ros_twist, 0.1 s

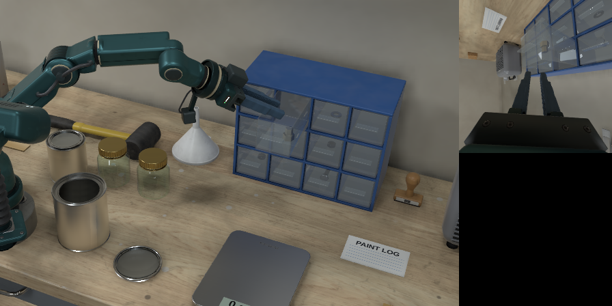R 527 -160 1150, 86 -6 -50, 15 98 14, 19. Camera 2 -1109 1782, 34 75 -57, 92 -39 4

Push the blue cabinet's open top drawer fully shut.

twist: {linear: {x: -0.055, y: -0.069, z: -0.102}, angular: {x: -0.37, y: -0.09, z: 0.21}}
gripper: {position: 0.019}
